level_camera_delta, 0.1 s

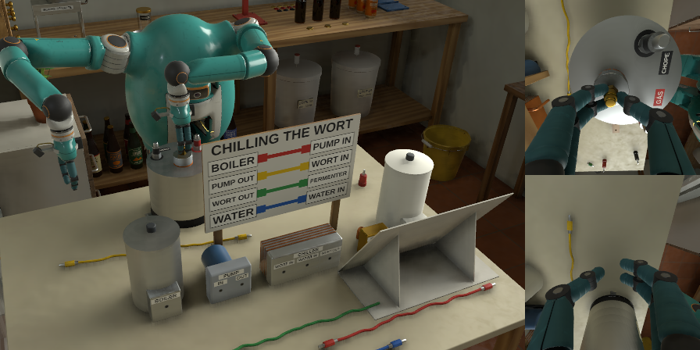R -524 904 1326, 0 100 0, -49 0 87, 21, tips 0 -20 146, 12 19 147, -12 18 146. L -220 853 1448, 1 100 0, -32 0 95, 8, tips 0 13 145, 12 -14 147, -12 -11 146. Base. Camera 1877, 1 55 84, 100 -2 0

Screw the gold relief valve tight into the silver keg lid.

R500501499500500500501t500500500i500500500m500500500 L499502499501553500492t500487494i500512495m500509496 B500500500
